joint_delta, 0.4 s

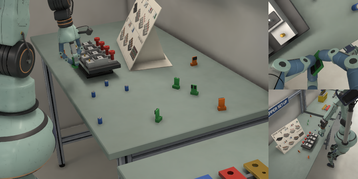R joints -48 6 134 -22 36 -140, 239 230 106, 11 -6 -99, -90 -43 -8, 11, tips 0 -4 144, 17 9 146, -16 7 144. Torso joints 285. Base. Camera -128 -1337 724, 33 84 -43, 92 -39 -6

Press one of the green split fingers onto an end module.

R497517411565566763489t500507496i485494492m513495494 B500500500
